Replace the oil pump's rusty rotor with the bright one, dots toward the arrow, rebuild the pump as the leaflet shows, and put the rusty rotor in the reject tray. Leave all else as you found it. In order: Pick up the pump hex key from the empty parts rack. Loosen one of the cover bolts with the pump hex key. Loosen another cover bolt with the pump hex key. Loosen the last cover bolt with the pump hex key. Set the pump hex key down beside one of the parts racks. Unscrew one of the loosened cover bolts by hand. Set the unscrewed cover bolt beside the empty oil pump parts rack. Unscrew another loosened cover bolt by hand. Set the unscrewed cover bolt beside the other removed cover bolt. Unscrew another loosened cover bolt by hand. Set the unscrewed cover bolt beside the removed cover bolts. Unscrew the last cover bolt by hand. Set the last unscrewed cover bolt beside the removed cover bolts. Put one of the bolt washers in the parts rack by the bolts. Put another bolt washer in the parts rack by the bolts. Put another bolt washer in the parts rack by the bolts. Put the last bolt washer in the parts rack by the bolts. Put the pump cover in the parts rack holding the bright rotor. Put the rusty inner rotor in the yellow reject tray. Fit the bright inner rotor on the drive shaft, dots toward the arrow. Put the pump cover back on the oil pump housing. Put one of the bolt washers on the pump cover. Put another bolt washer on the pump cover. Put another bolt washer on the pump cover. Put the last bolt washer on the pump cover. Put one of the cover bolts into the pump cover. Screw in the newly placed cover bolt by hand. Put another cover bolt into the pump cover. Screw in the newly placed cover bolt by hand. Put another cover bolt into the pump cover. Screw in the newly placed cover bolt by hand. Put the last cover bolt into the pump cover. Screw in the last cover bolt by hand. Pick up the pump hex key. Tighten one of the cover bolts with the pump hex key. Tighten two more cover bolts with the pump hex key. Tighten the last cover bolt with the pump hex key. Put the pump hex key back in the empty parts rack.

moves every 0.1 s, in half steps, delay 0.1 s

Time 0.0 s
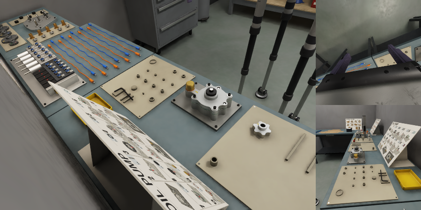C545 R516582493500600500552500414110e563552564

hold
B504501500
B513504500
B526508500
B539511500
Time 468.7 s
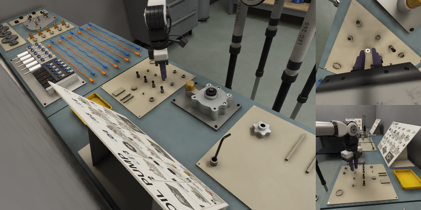C545 R492624416501600500502500400021e508556505

R566464456
R568468455500500500500
R566468454
R566474452
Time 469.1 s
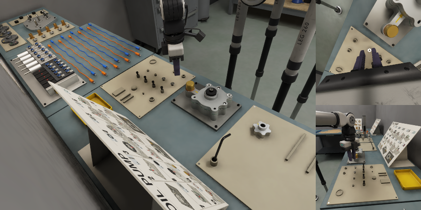C545 R506616407500600500502500400021e503551497

R566484448
R568494443
R568498441
R566498442
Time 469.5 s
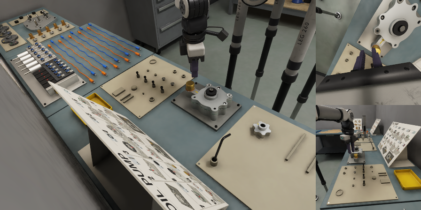C545 R520612396500600500502500400021e497547483

R566498442
R566500442
R564502444
R552510448
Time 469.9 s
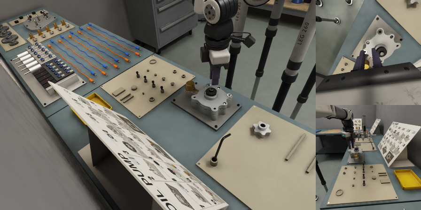C545 R535612383500600501502501400021e493544462

R536520457
R519526475
R506528490
R502518498
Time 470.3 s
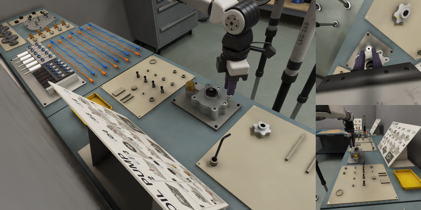C545 R543616374500600501502501400021e492545447

hold
hold
hold
R498502500500500500497
R498506500
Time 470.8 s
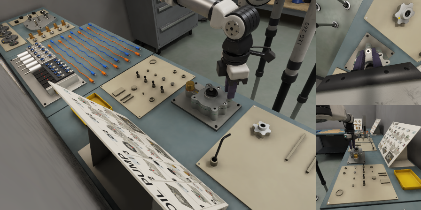C545 R544618374500600500502500400021e492546447

R500506502500500500507
R502504502
R500502500
hold
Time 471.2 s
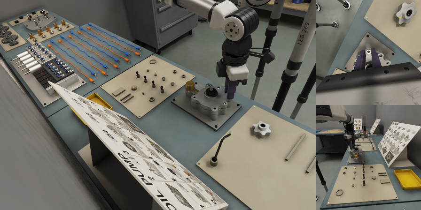C545 R544619374500600500502500400018e492547447

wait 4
R500502500
hold
hold
R500504500
hold
hold
R500504500500500500497
hold
hold
hold
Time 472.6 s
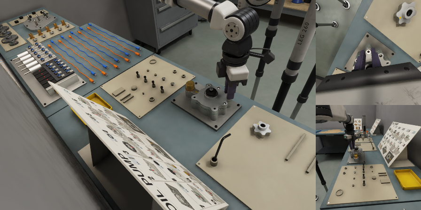C545 R544619374500600500502500400016e492547447

R500504500500500500497
hold
hold
hold
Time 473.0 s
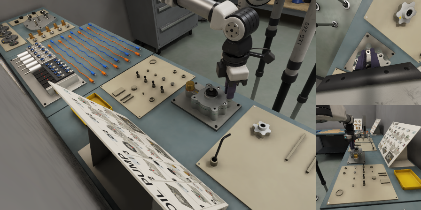C545 R544619374500600500502500400014e492547447

hold
hold
R500486500
R498472504
R485468519
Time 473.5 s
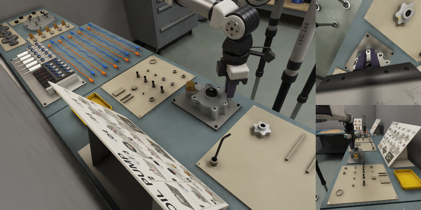C545 R543617374500600500502500400014e492546447

R467472535
R452486548
R442498554
R436504556
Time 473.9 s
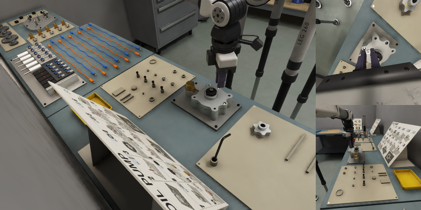C545 R536613382500600500502500400014e493544459

R436506556
R440506556
R440504556
R440502554
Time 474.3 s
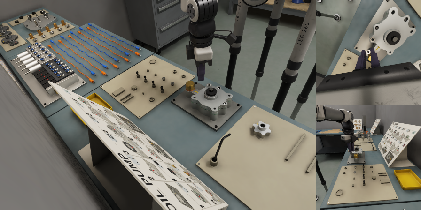C545 R522614394500600500502500400014e496547479

R442502554
R440506554
R438510554
R438514552
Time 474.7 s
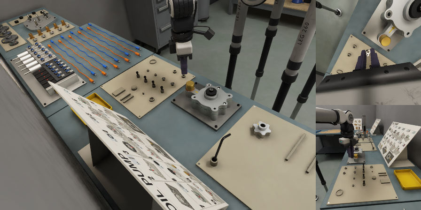C545 R509615406500600500502500400014e503549495

R438518548
R438520546
R436520546
R436520544
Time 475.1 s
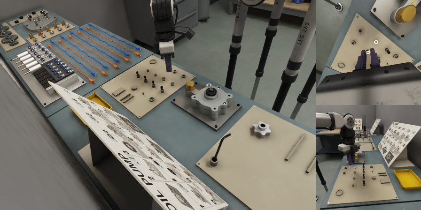C545 R495619417500600500502500400014e509552505

R437524542
R449526536
R463528527
R481530515500500500500
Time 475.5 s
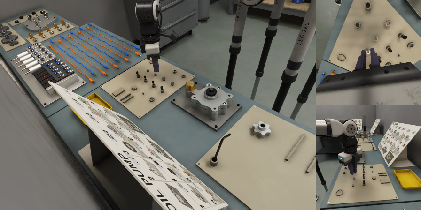C545 R483624425500600500502500400014e512556510

R494528504
R498518498
R500506498
hold
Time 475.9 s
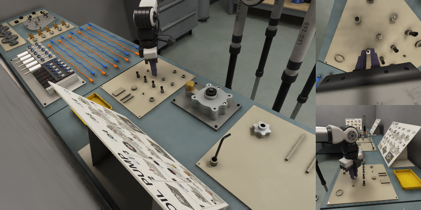C545 R481629426500600500502500400014e512558511

hold
R500502500
R500504500
R500506502
hold
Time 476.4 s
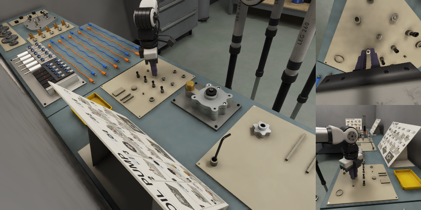C545 R481629426500600500502500400014e512559511

R500502500
R500502500
hold
hold
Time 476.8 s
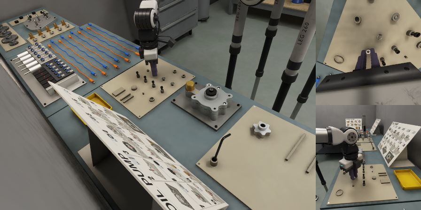C545 R481630427500600500502500400014e512559511

hold
R500500500500500500507
hold
hold
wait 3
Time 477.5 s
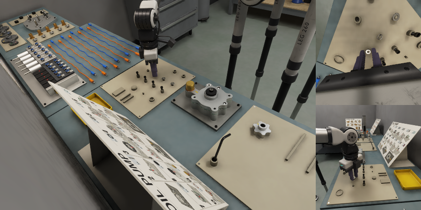C545 R481630427500600500502500400021e512559511

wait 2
R502484498
R506466496
R525462483
R545468466
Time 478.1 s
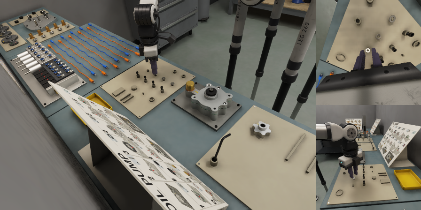C545 R482625426500600500502500400021e512557511

R560474456
R566478450
R570478449
R570476451
